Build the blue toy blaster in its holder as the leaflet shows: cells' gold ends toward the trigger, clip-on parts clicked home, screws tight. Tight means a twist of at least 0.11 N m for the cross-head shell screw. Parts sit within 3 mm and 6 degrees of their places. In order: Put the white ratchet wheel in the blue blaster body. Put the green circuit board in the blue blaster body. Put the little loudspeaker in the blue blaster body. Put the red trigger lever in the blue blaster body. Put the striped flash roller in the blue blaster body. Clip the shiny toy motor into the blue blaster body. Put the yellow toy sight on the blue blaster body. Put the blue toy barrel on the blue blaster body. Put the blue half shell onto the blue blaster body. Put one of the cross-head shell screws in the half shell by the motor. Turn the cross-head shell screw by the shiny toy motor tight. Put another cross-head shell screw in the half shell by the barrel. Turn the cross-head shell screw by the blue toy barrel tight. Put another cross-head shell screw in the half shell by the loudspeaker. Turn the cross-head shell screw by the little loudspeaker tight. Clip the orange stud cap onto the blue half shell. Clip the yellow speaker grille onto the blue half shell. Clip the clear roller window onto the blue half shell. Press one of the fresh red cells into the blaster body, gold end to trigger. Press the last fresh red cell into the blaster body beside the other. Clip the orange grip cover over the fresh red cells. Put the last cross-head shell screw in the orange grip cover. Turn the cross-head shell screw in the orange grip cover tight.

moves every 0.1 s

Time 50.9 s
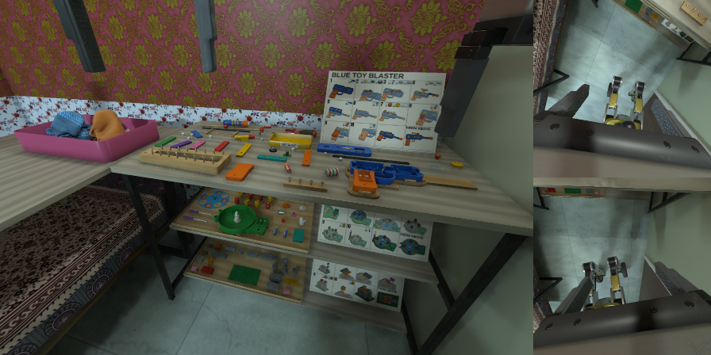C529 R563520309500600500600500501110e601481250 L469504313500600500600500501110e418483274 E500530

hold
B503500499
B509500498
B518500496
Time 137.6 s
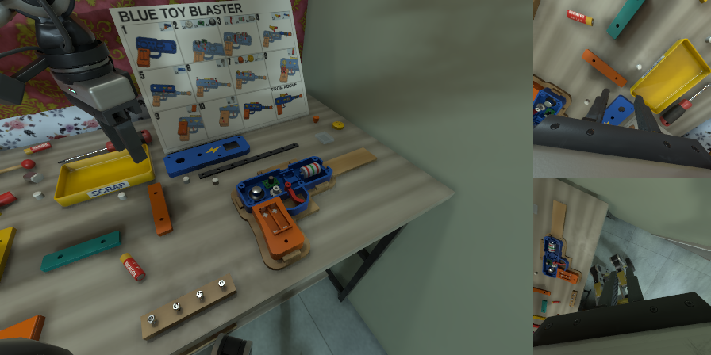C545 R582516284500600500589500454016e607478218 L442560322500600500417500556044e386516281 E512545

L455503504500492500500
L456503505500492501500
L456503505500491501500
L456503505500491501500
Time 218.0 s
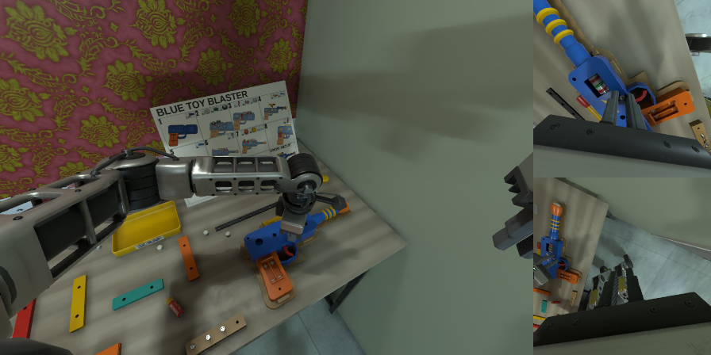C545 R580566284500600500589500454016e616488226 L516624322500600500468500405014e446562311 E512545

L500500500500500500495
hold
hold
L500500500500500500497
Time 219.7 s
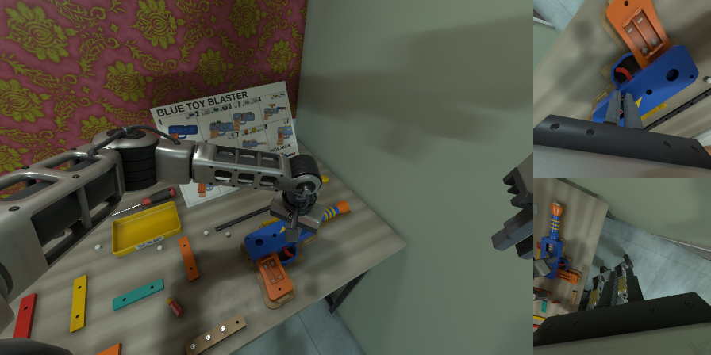C545 R579568284500600500589500454016e615490226 L516626322500600500417500555008e446554314 E512545

L500500500500552500500
L500500499500553500500
L500500499500553500500
L500500500500552500500
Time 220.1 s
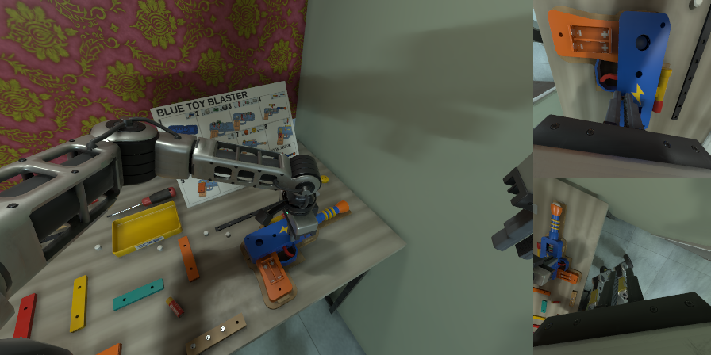C545 R579568284500600500589500454016e615490226 L516626321500600500481500598008e446551315 E512545

L500500500500552500500
L500500500500553500500
L500500500500553500500
L500500500500552500500
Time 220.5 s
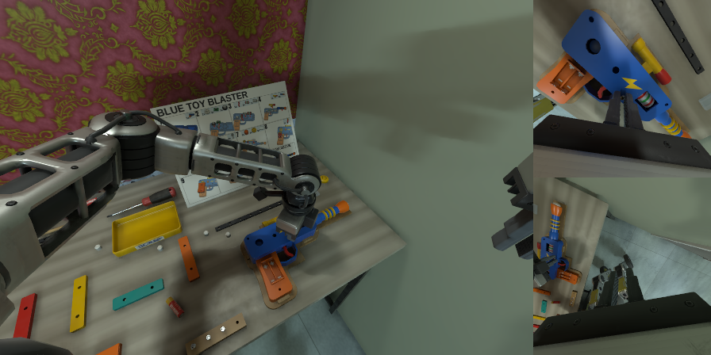C545 R579568284500600500589500454016e615490226 L516626321500600500558500582008e447549316 E512545

L500499500500552500500
L500499500500552500500
L500499500500552501500
L501499500500553501500
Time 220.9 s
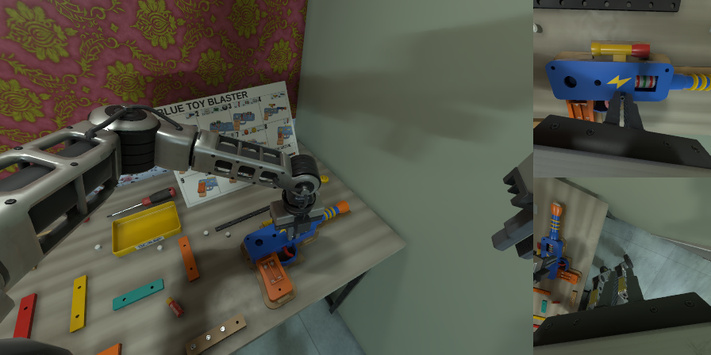C545 R579568284500600500589500454016e615490225 L516626321500600500599500517008e448547316 E512545

L501499500500553500500
L500499500500552500500
L500499500500552500500
L500500500500553500500
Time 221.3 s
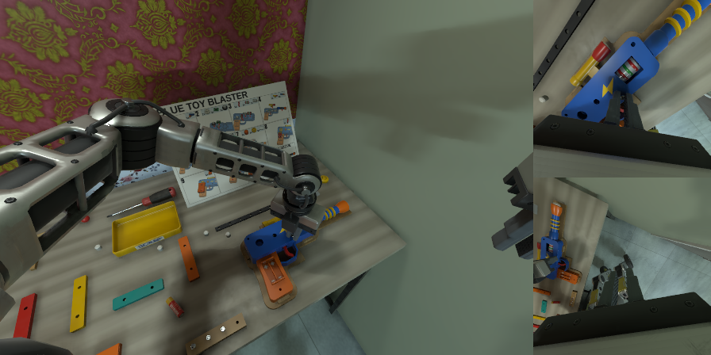C545 R579568284500600500589500454016e615490225 L516626321500600500581500441008e449545316 E512545

L500500500500553500500
L500499500500540500500
L500499500500519500500
hold
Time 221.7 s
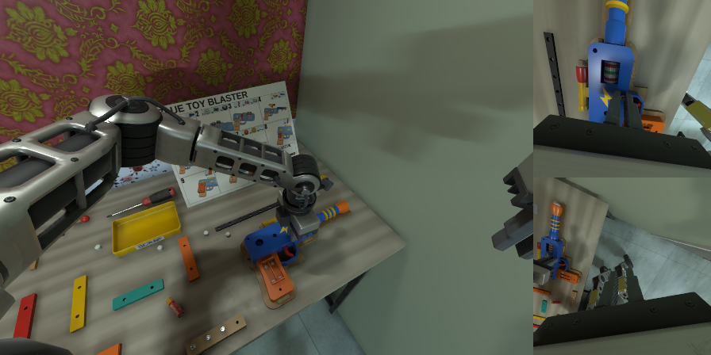C545 R579568284500600500589500454016e615490225 L516626322500600500536500407008e449544317 E512545

hold
L500499500500500500507
hold
L500500500
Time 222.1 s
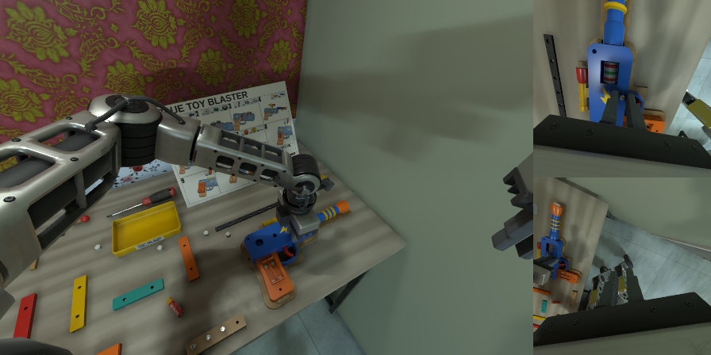C545 R579568284500600500589500454016e615490225 L516626322500600500535500406015e449544317 E512545

hold
hold
hold
L500500500500496500500
L500500500500478500500
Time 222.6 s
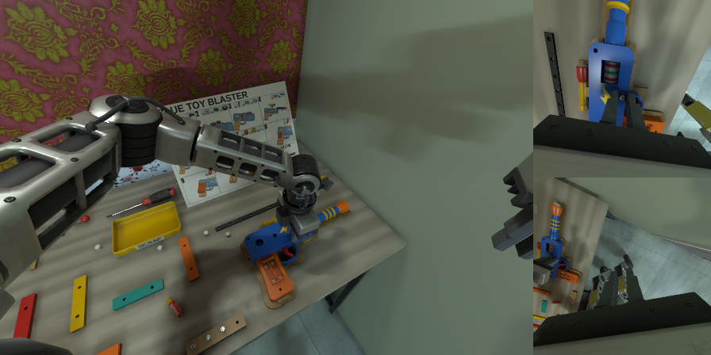C545 R579568284500600500589500454016e615490226 L516626322500600500542500409015e449544317 E512545

L500500500500458500500
L500500500500449500500
L500500500500448500500e500501500
L500500500500448500500
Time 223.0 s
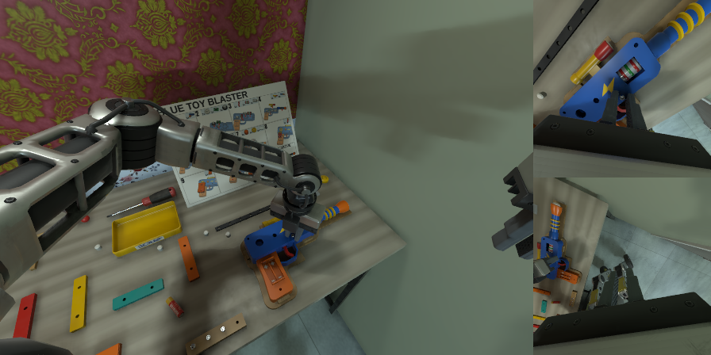C545 R579568284500600500589500454016e615490225 L516626322500600500593500463015e449545317 E512545

L500500500500447500500
L500500500500447500500
L500500500500448500500
L500500500500448500500
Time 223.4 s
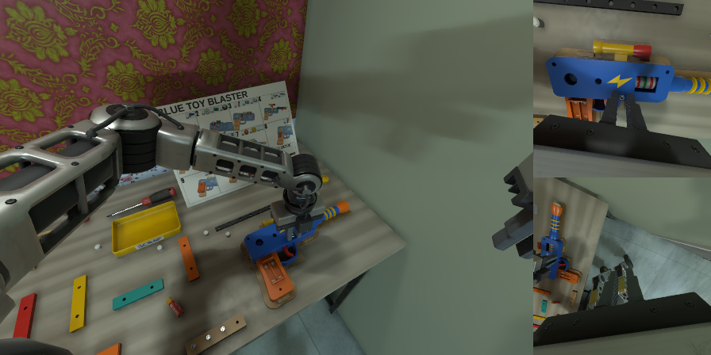C545 R579568284500600500589500454016e615490225 L516626321500600500591500540015e448547316 E512545

L500500500500447500500
L500500500500447500500
L500500500500448500500
L500500500500448500500
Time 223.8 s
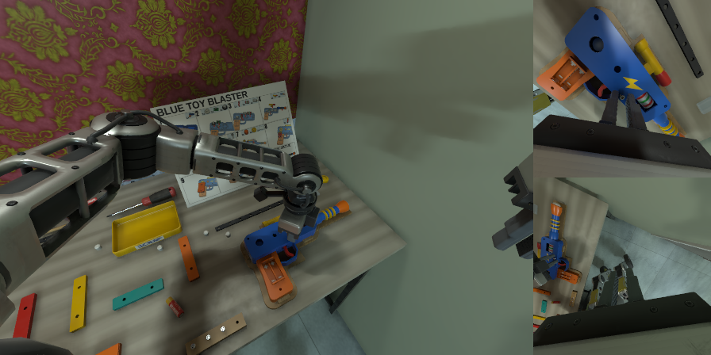C545 R579568284500600500589500454016e615490225 L516625321500600500535500594015e447549316 E512545

L499500500500448500500
L500500500500448500500
L500500500501448500500
L500500500501447500500
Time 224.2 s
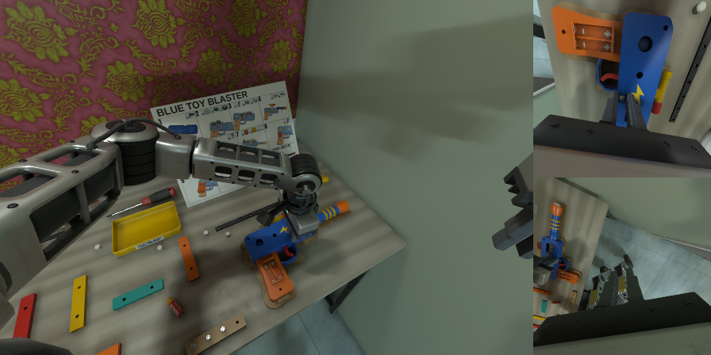C545 R579568284500600500589500454016e615490225 L516625321500600500457500590015e446552315 E512545

L500500500500447500500
L500500500500448500500e499504499
L500500500500448500500
L500500500500448500500
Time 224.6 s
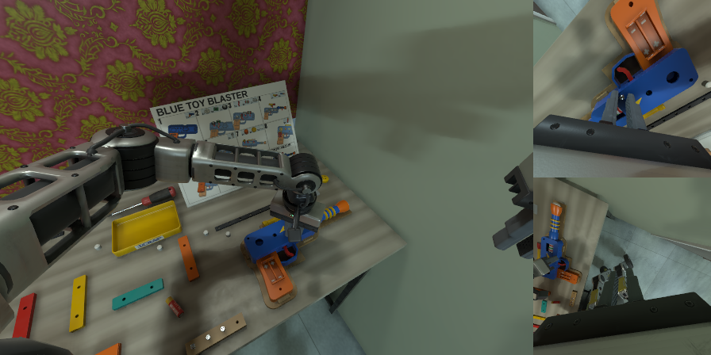C545 R580566284500600500589500454016e616488226 L517624322500600500405500532015e446553314 E512545

L499500500500447500500
L499500501500447500500
L500500501500448500500
L500501500500448500500
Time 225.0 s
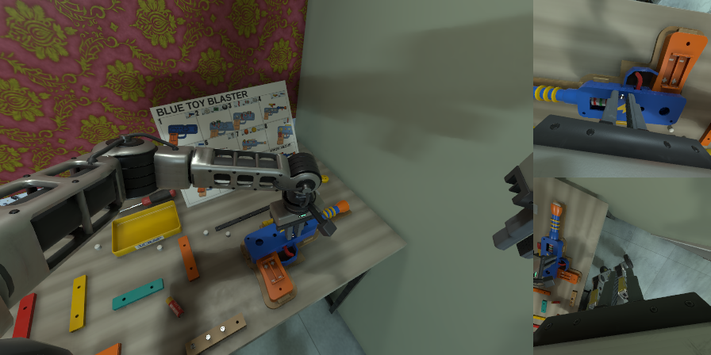C545 R580566284500600500589500454016e616488226 L516624322500600500411500455015e446557313 E512545

L501501499500448500500
L501500500500448500500
L500500500500451500500
L500500500500469500500
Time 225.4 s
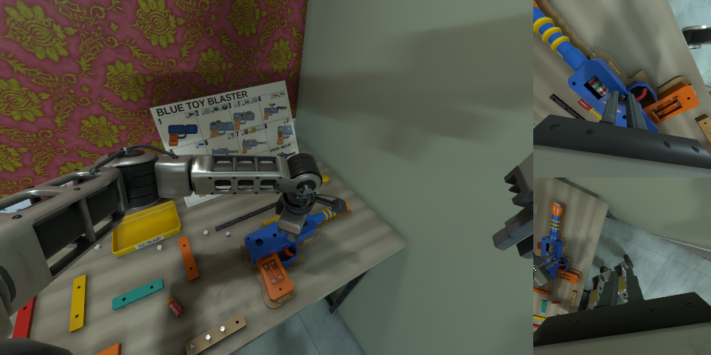C545 R580566284500600500589500454016e616488226 L516624322500600500464500407015e445561311 E512545

hold
L500500500
hold
L500500500500500500495
hold
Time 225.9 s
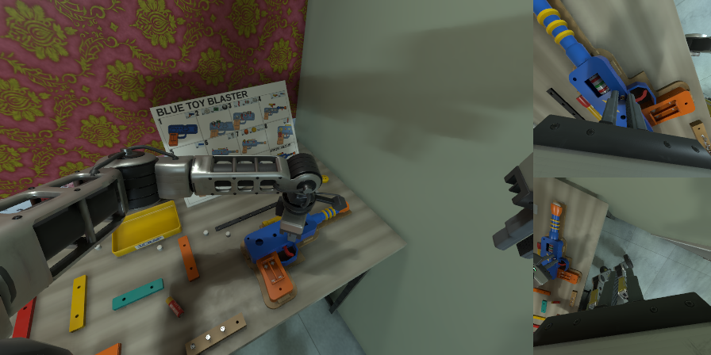C545 R580566284500600500589500454016e616488226 L516624322500600500468500405010e445562311 E512545

L500500500500500500497
hold
hold
hold
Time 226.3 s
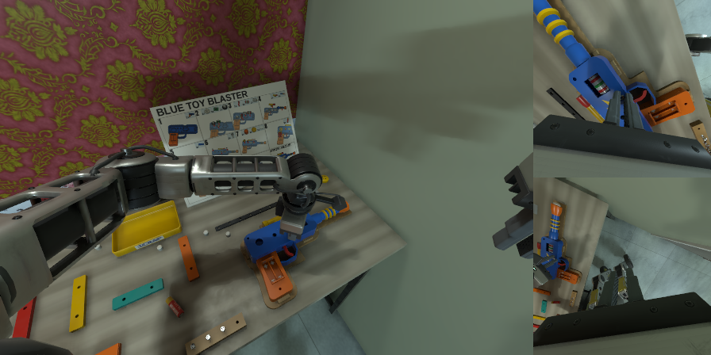C545 R580566284500600500589500454016e616488226 L516624322500600500468500405008e445562311 E512545

L500500500500504500497
L500501500500522500500
L500501500500542500500
L500501500500551500500
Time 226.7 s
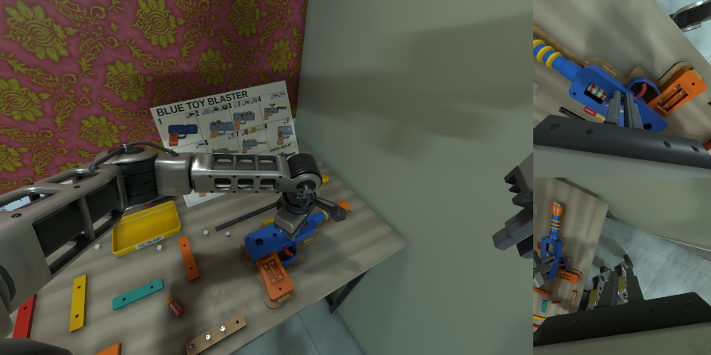C545 R580566284500600500589500454016e616488226 L517624322500600500431500427008e446560312 E512545

L500501500500552500500
L500500500500552500500
L500500500500553500500e502488504
L500500500500553500500
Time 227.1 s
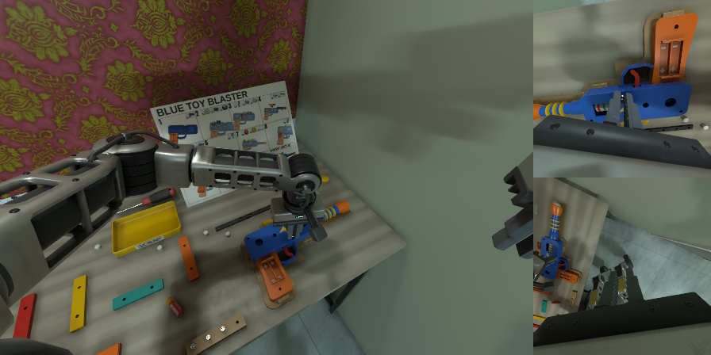C545 R579568284500600500589500454016e615490225 L516626322500600500400500499008e445557313 E512545

L500500500500552500500
L500500500500552500500
L500501499500552500500
L500501500500552500500
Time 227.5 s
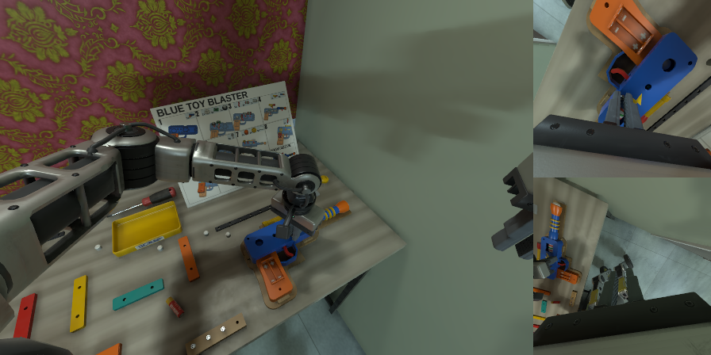C545 R579568284500600500589500454016e615490226 L516626322500600500429500570008e446554314 E512545

L500501500500553500500
L500501500500553500500
L500500500500552500500
L500500500500552500500
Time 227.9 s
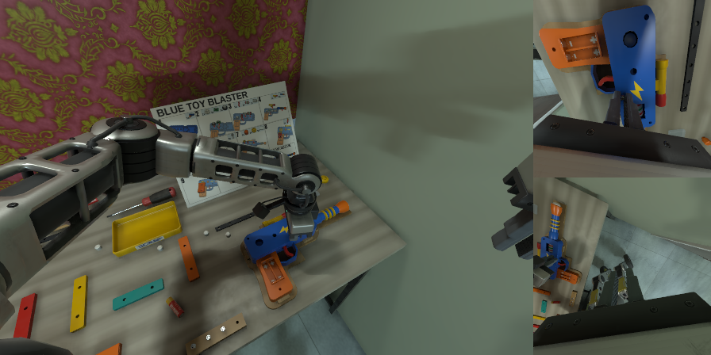C545 R579568284500600500589500454016e615490226 L516626322500600500501500600008e447551315 E512545

L500500500500553500500
L500500500500553500500
L500500500500552500500
L500500500500552500500
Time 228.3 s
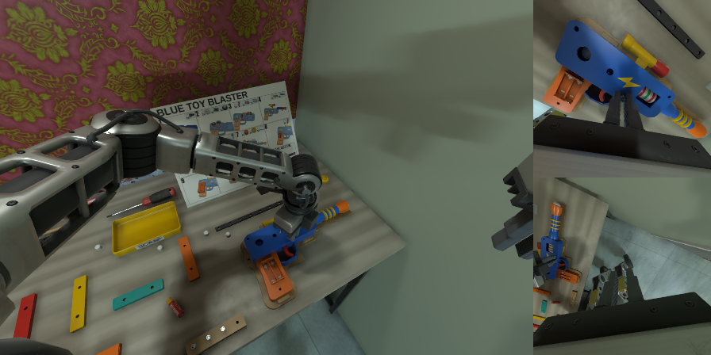C545 R579568284500600500589500454016e615490226 L516626322500600500572500569008e448549316 E512545

L500500499500552500500
L500500500500553500500
L500500500500553500500
L500500500500552500500
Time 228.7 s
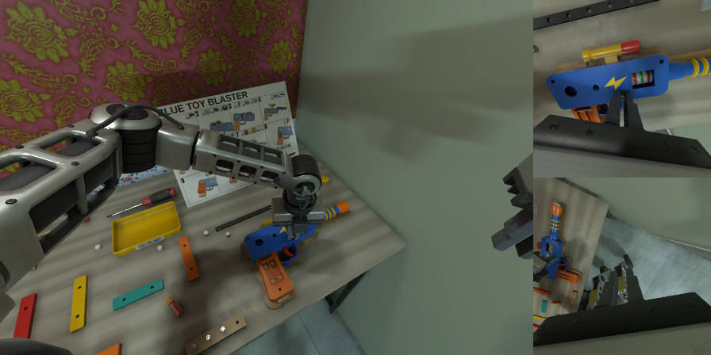C545 R579568284500600500589500454016e615490226 L516626322500600500600500496008e448547316 E512545

L500500500500552500500
L500500500500552500500
L500501500500553500500
L500501500500553500500
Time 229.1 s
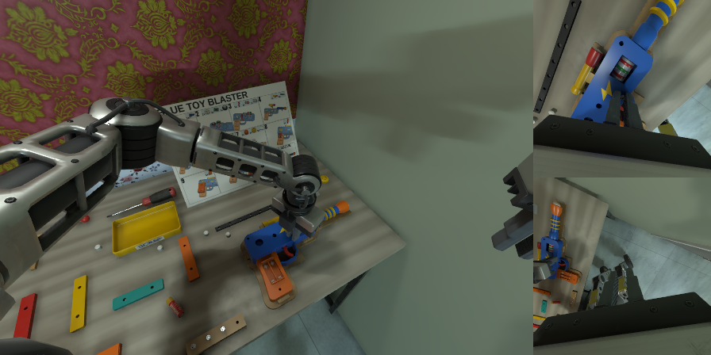C545 R579568284500600500589500454016e615490226 L516626322500600500567500426008e449545317 E512545

L500500500500549500500
L500500500500530500500
L500500500500510500500
hold
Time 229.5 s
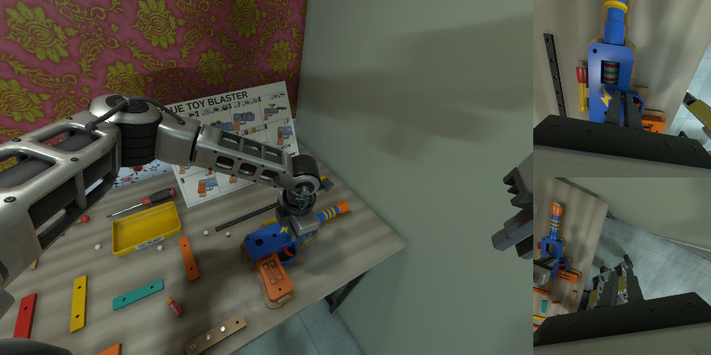C545 R579568284500600500589500454016e615490226 L516626322500600500536500407008e449544317 E512545

hold
L500500500500500500507
hold
hold
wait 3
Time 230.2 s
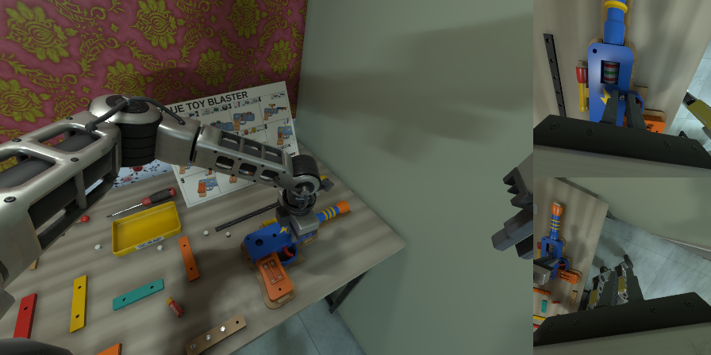C545 R579568284500600500589500454016e615490226 L516626322500600500536500407015e449544317 E512545

L500500500500488500500
L500500500500467500500
L500500500500452500500e500501500
L500500500500448500500e500501500
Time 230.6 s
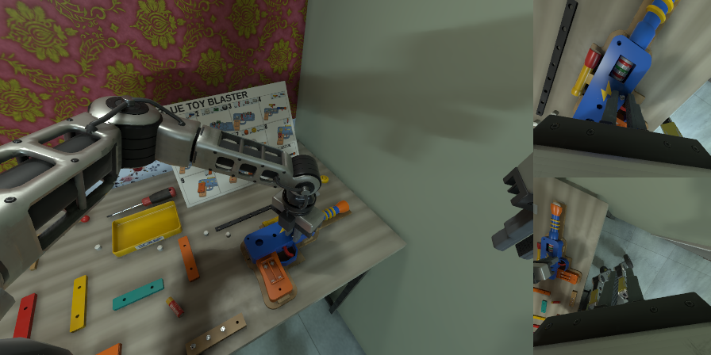C545 R579568284500600500589500454016e615490226 L516626322500600500578500437015e449544317 E512545

L500500500500448500500e499502500
L500500500500448500500
L500499500500447500500
L500500500500447500500
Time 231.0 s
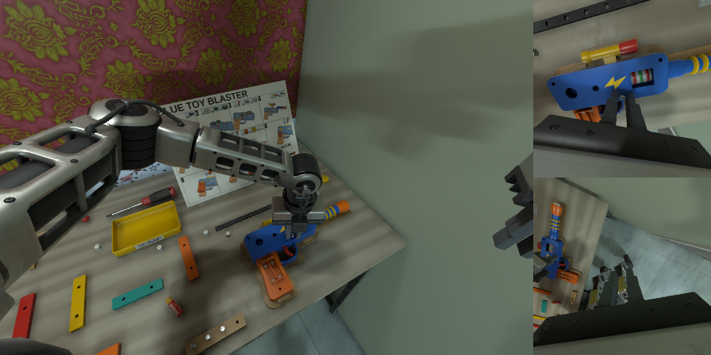C545 R580566284500600500589500454016e616488226 L516624322499600500599501512015e449544317 E512545

L500500500500448499500
L500500500500448499500
L499500500500448500500
L500500501500447500500
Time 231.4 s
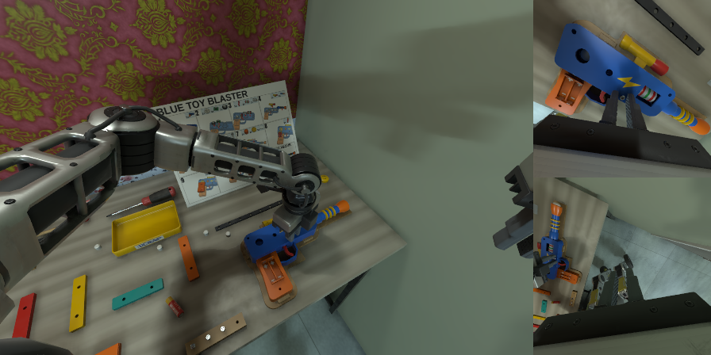C545 R580566284500600500589500454016e616488226 L516624322500600500561500579015e448546316 E512545

L500500501500447500500
L500500500500448500500
L500500500500448500500
L500500500500448500500
